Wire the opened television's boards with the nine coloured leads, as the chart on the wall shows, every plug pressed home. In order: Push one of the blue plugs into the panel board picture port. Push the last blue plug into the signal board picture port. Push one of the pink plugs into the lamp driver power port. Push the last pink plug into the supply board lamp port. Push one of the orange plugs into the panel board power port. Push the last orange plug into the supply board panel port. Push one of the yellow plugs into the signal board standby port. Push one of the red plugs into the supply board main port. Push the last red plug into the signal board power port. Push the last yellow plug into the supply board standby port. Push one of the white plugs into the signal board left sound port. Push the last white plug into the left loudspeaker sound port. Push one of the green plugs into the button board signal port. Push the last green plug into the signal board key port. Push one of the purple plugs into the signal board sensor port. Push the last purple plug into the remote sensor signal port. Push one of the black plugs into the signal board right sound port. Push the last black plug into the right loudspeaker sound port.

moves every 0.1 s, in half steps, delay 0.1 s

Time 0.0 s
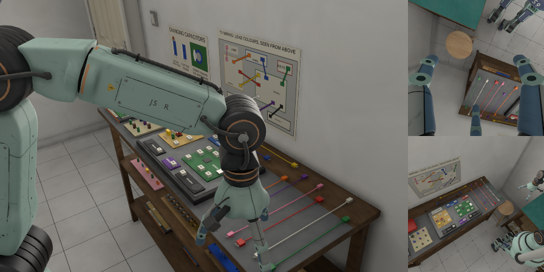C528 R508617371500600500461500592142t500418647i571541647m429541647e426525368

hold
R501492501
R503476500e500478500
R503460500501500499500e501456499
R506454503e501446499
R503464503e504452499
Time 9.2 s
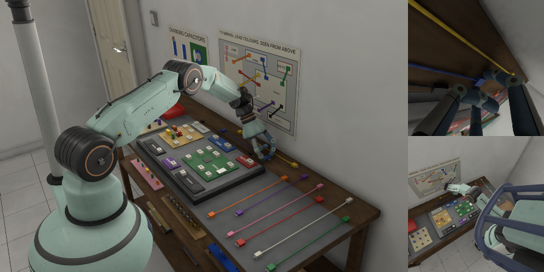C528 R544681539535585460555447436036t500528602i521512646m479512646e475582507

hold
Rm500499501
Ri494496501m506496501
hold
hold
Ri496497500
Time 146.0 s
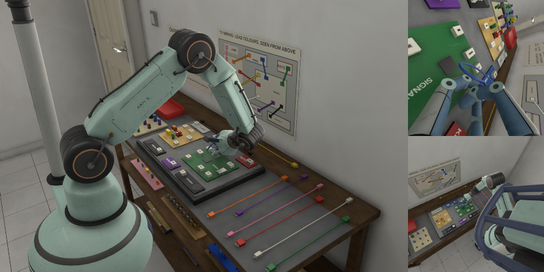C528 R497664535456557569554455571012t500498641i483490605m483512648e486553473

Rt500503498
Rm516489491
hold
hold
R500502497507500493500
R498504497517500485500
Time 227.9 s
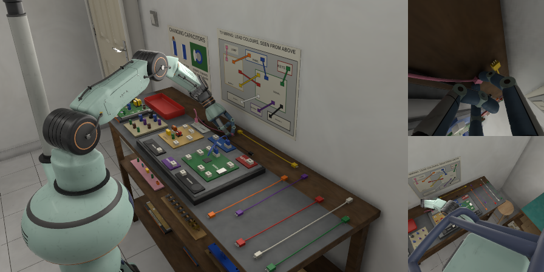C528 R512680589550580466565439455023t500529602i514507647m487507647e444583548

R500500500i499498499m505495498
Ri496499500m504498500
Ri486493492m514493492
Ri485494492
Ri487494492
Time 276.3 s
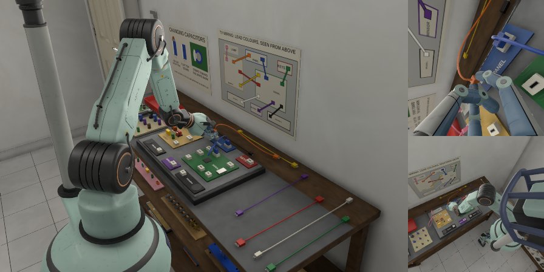C528 R495663565559562551440577476021t500529602i511501646m485504649e452547493

R500508507
R500508507
R500508507
R500508503
R499510498
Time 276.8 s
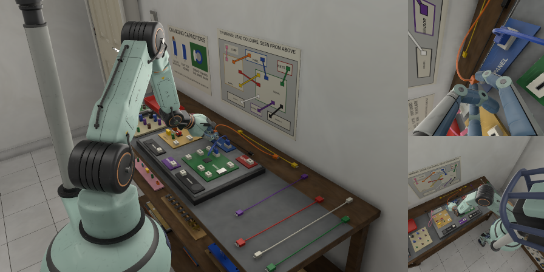C528 R496665566559562552440577476021t500529602i511500646m485503649e452549495

R500510497
R502508499
hold
R503506500
hold
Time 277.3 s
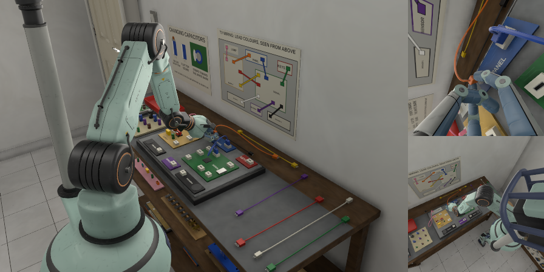C528 R495666566559562552441577476021t500529602i510498645m484501648e452550496

hold
hold
R503508500
R503512500
R504514502
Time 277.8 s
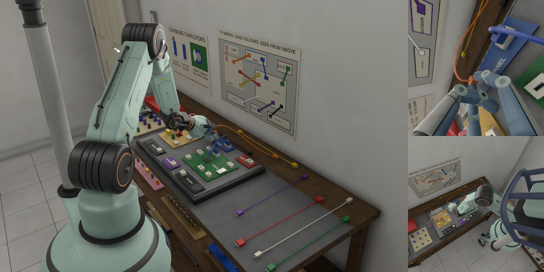C528 R495667566559562552441577476021t500529602i510497644m484501648e452550496

R504514502
R504516502
R501512502
hold
R503510500
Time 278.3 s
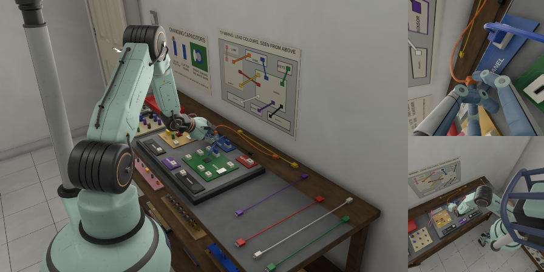C528 R496669566559562552441577477021t500529602i510495644m484500648e453552497

hold
hold
Rt500500499i495503499m507501497
Rt500499500i506504500m493504500
hold
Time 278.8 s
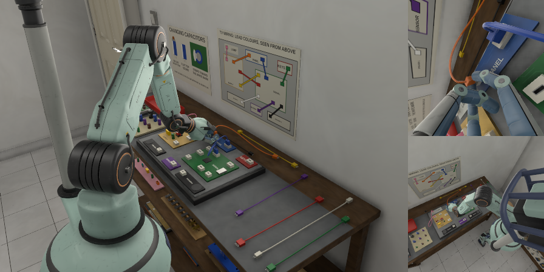C528 R496669566559562552441577477022t500529602i509494643m483500648e453552497

Rt500500501m494505499
Rt500500498i505505500m493506500
Rt500500497i505507500m498502501
Ri505509501m501499501
Ri507511504m504497501
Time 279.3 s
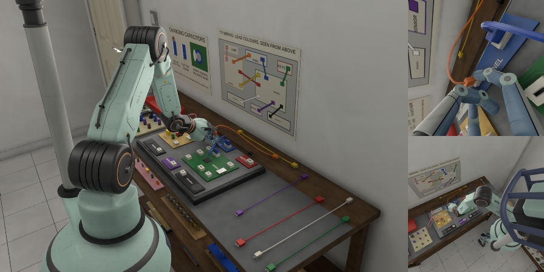C528 R496670566559562552440577476030t500528600i515498641m475505648e453552497

Ri512511505m504498500
Rt500500501i513510505
Ri513508505
Rt500500502i511505504
R500502497i507503503
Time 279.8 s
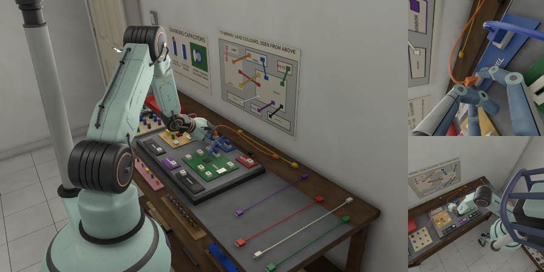C528 R496669567559562551441577476032t500528600i523504644m479503648e453552497

R502494499t500500502i503502503
R503482500499500498500i498501502
R502474503494500492500i493499500
R499474506489502485500i492501499m502503499
R500476507487504482500i494504499m502505499
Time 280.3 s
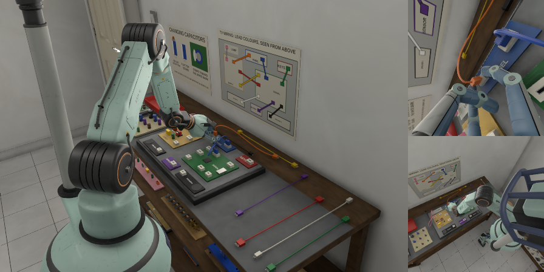C528 R496666567561562550442578474034t500528602i525505647m479503648e452550496

R500478507487506485500i496505500m502506499
R501486504491504491500
Ri499502500
Rm500502500
hold
Ri494498501m506498501
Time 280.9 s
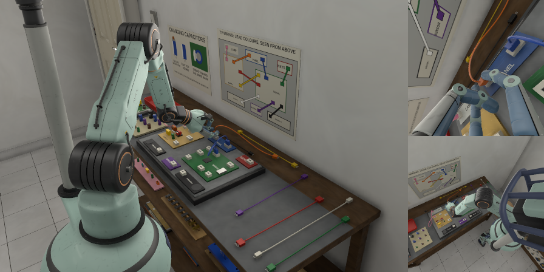C528 R497661568568559543450581469031t500528602i518510646m482510647e448550497

Ri489494494m511494494
Ri489494494m511494494
Ri489494494m511494494
Ri491495495m511494493
Ri492495496m509495495
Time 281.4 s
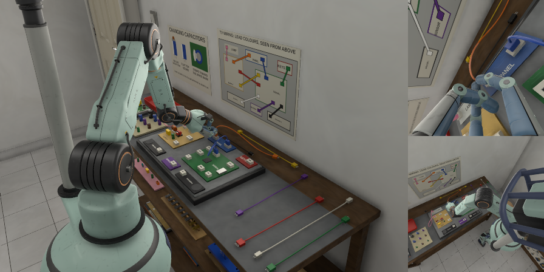C528 R497661568568559543450581469013t500528602i507504641m493504642e448550497

Ri491496495m509495495
Rt500500497i491497495
Ri490497495m509497495
Rm510497495
Rt500499499
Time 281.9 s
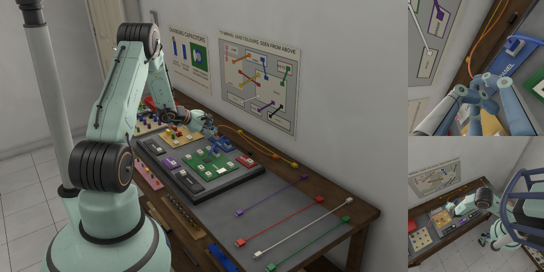C528 R497661568568559543450581469010t500528600i506500641m494500641e448550497

hold
Rm510498494
hold
R500504500t500501501
R500510500t500501502
R500518500
R499522498t500500499i490499495
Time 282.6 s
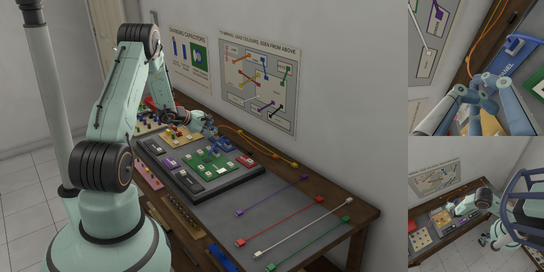C528 R497662568568559543450581469010t500528600i505498641m495499641e448550497

R498522497t500499498
R498524497t500499498
R499524498
R499520498m511504497
Ri491505497
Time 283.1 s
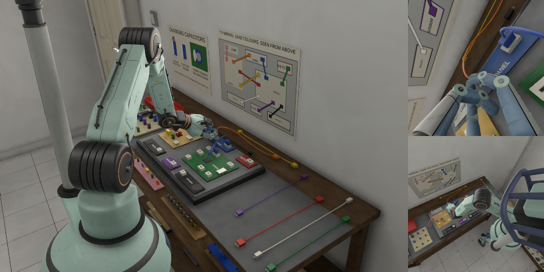C528 R496666567569558543450581470016t500527599i505491638m494492638e449553499

R503510500t500501501i491505498
R507490503t500501502i491505498
R508472504
R507474503i490505496
Rt500499498
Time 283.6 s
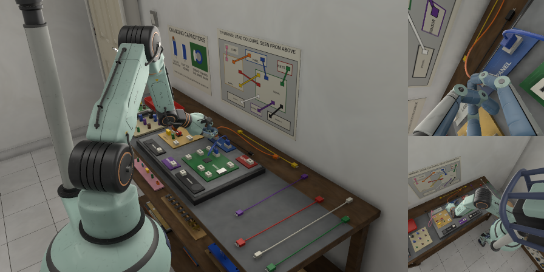C528 R496665568568559543450581469013t500528600i505494640m495495640e449551498

hold
hold
Ri505509505m494509505
Ri507510505m494509504
Rt500500501i507509504m493508504
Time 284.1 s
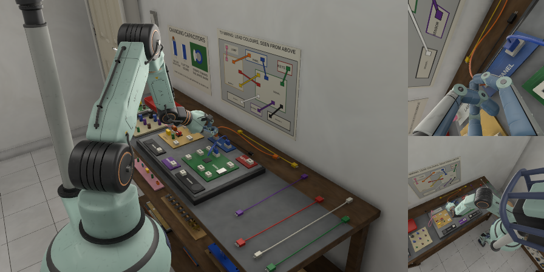C528 R497662568568559543450581469012t500527598i507501643m493501643e449550497

Rt500501501i507506502m493506502
Rt500501502i507504502m492505502
Rt500501502m492505502
Rm492506502
Rt500499498i502501500
